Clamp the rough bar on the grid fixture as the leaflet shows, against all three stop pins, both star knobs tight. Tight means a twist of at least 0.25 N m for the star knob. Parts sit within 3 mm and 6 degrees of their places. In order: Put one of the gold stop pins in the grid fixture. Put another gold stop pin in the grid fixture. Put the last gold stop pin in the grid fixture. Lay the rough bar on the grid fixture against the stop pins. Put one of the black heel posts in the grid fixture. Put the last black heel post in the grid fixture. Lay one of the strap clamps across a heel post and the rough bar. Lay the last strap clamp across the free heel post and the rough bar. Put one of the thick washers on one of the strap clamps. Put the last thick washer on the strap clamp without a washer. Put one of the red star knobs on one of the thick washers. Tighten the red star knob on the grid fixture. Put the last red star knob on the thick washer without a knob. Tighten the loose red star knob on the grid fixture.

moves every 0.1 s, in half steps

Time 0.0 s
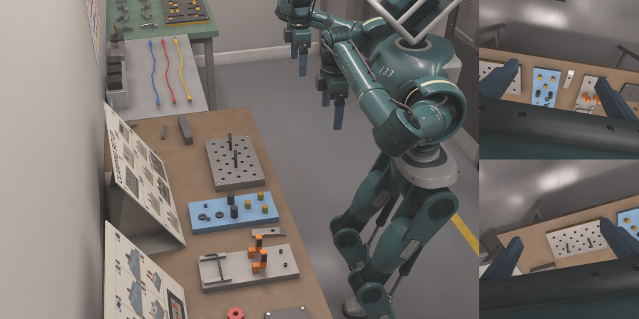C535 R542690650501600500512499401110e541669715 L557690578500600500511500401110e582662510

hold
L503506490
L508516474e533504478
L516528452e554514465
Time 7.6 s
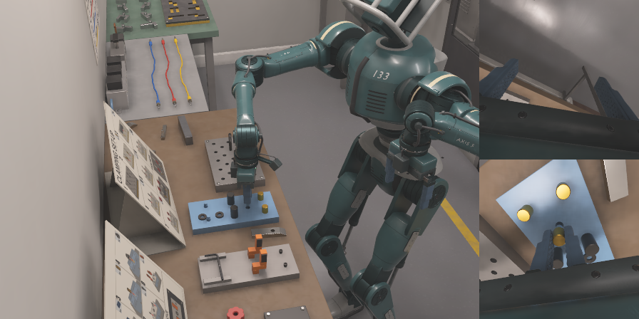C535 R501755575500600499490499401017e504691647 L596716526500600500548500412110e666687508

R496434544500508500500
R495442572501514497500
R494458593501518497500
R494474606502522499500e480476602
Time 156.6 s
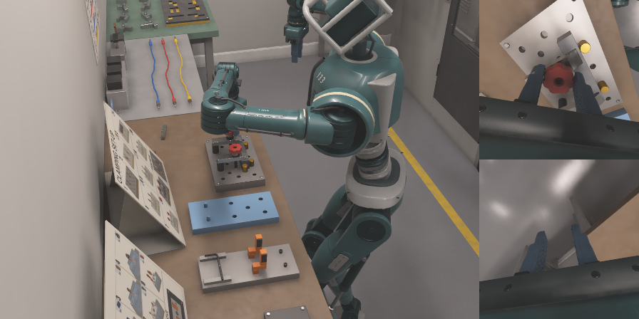C535 R548716717501600499459500409035e610689747 L486745646500600500583500444040e482684570

L504504499
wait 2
L504504499500546500500
L504504499500592500500
L504504499500612500500
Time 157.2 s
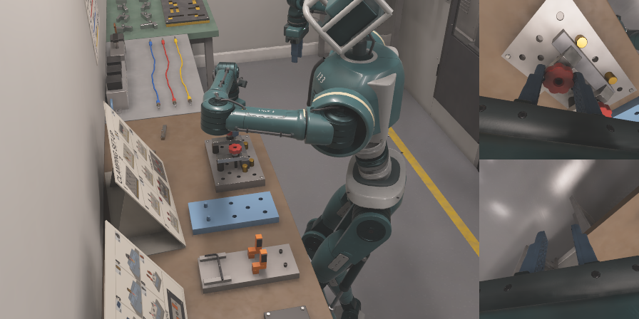C535 R548716717501600499459500409035e610689747 L487745647500600500561500421040e482685570

L504504499500614500500e499504498
L502504499500616500500
L502504499500616500500
L503502501500616500500e500502500
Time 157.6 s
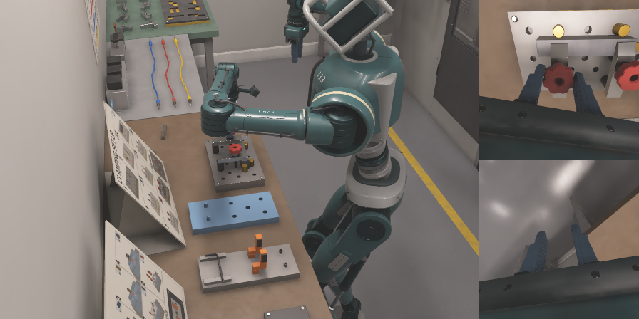C535 R548716717501600499459500409035e610688747 L488745647500600500483500402040e482686570

L503502501500616500500
L503502501501614502500
L503502501503614501500
L503502501502616499500e500500500
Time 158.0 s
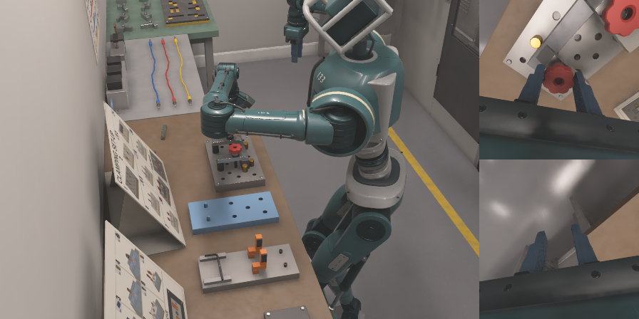C535 R548716717501600499459500409035e610688747 L489745645500600501416500446040e482687570

L503502501500616500500
L503502503500616500500
L503502503500616500500
L504502505500616500500e500502500
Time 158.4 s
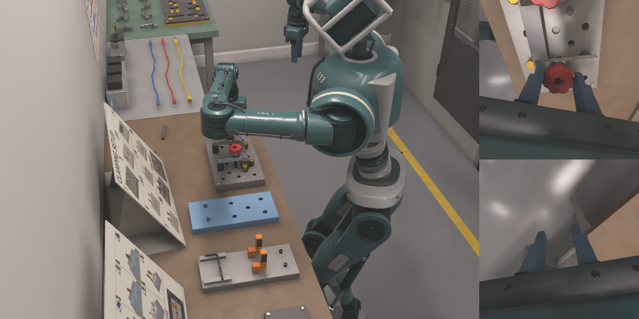C535 R548716717501600499459500409035e610688747 L489745644500600501404500527040e482687570

L504502505500616500500
L506502504500614500500
L506500504500614500500
L506500504502616499500e500502500
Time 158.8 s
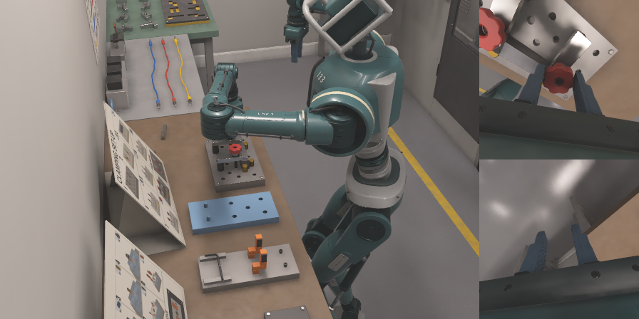C535 R548716717501600499459500409035e610688747 L487745643500600500454500589040e482688570

L504500505502616499500
L506500504502616499500
L506500504502616499500e500502500
L506500504502616499500
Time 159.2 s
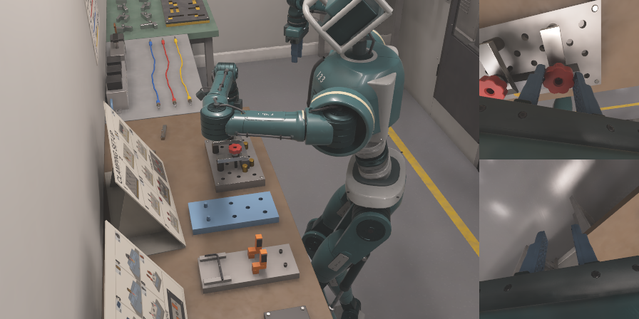C535 R548716717501600499459500409035e610688747 L486745644500600500536500593040e482688570

L505500502502616499500
L505500502502614499500e500502500
L505500502502610499500
L505500502502584499500
